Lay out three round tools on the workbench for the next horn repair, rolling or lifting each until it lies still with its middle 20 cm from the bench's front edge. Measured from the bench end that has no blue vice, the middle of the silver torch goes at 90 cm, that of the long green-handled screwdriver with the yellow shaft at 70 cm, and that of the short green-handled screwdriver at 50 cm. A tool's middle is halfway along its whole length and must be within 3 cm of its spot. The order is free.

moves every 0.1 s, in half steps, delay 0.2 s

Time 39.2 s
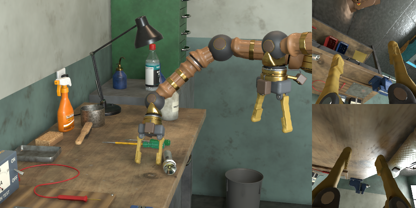C516 R491663652490585448598500481055e559569692 L575605574500600500555500416100e637541530

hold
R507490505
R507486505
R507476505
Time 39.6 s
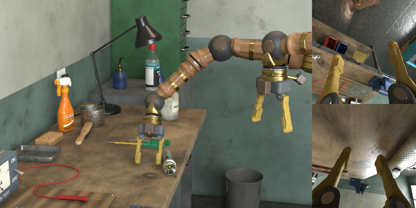C516 R491664652490585448598500481055e559569692 L575606574500600500555500416100e637541530

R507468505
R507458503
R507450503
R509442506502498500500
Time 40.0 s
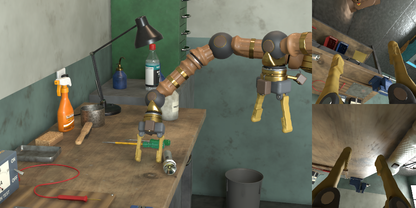C516 R491660652489585448598500480055e560566693 L575606574500600500555500416100e637541530

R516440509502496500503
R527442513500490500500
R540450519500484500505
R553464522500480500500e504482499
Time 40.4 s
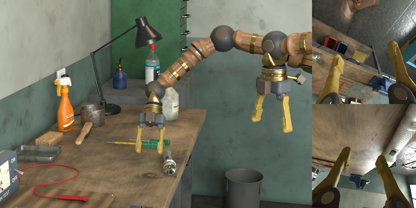C516 R492652652490585448598500482058e562560695 L575606574500600500555500416100e637541530

R560478527500480500504
R562488526500482500500
R560494527502482500500
R554496524502484500500
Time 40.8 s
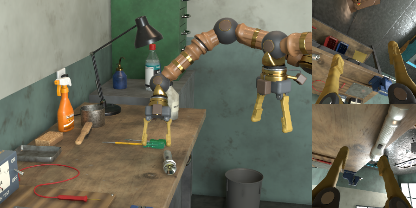C516 R500648655496585447600501493067e565555701 L575605574500600500555500416100e637541530

R545496520502486500503
R534496516500490500500
R525498511
R516496509
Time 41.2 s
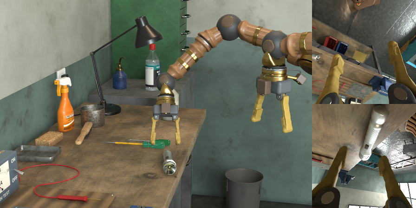C516 R507648658500585447600500500070e568553705 L575606574500600500555500416100e637541530

hold
hold
hold
hold
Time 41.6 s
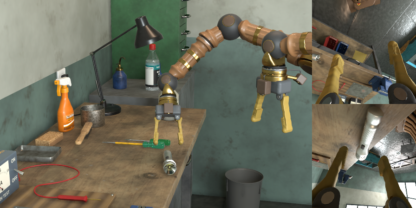C516 R508648658500585447600501502070e569553706 L575606574500600500555500416100e637541530

R505498505
R505504505
R505514505
R505522503
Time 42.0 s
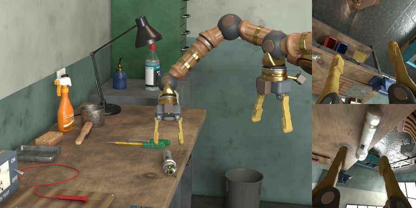C516 R509648659501585447600500502070e569553706 L575605574500600500555500416100e637541530

R505530503500500500500
R505538503502500500493
R505542505
R505544505502500500489
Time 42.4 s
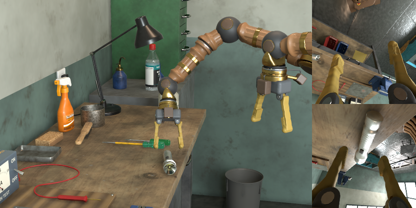C516 R509652658501585447600500502070e568555706 L575605574500600500555500416100e637541530

R505540505
R505534505500500500500
R505526505
R505516503
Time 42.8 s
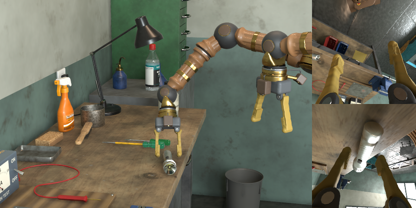C516 R509661659502585447600499502058e565561704 L575605574500600500555500416100e637541530

R505508503
R505500503500500500497
hold
hold
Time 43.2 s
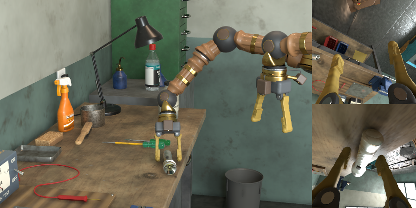C516 R509663658502585447600499502057e565564703 L575605574500600500555500416100e637541530

hold
hold
R503496506
hold
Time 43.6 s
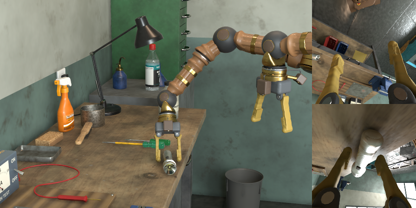C516 R509663658502585447600499503055e564564703 L575606574500600500555500416100e637541530

hold
hold
R507494503500500502488
R507494503500500502478
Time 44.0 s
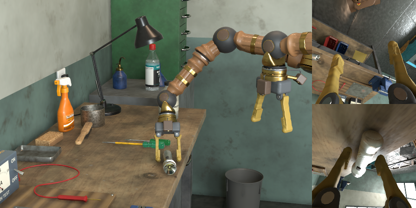C516 R509664659502585447600499503055e564564703 L575606574500600500555500416100e637541530

R507494505
R507494505
R507496505
R507496505502500500500
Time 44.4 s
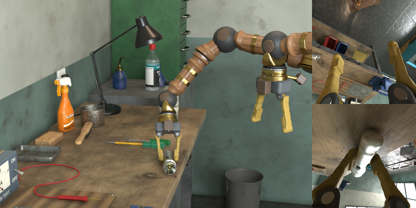C516 R509663659502585447600500503033e565564703 L575606574500600500555500416100e637541530

hold
R505496503502500500483
R505494503
hold
hold
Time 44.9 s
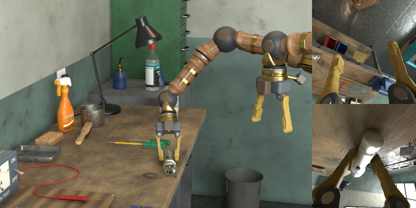C516 R509664659502585447600499503033e565564703 L575606574500600500555500416100e637541530

hold
hold
hold
hold
